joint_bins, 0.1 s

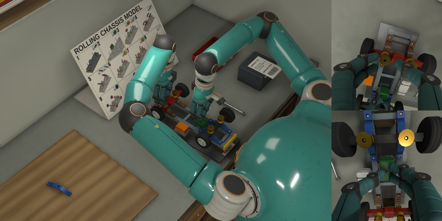R joints 118 53 -71 118 104 -91 -2, 390 -52 110, 0 0 -100, -8 100 0, 5, tips 0 -11 145, 12 11 147, -12 11 146. L joints 125 36 -79 77 -76 92 -5, 529 -14 131, 0 0 -100, 29 -96 0, 29, tips 0 23 145, 12 -22 147, -12 -23 147. Torso joints 406. Base. Camera -257 808 1315, 46 -49 -74, -73 -68 -1

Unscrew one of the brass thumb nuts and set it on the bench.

128 128 128 128 128 128 128 14 128 128 128 128 128 128 128 128 128 126 128 131 129 126 130 89 59 128 128 128 128 128 128 128 128 128 128 128 128 128
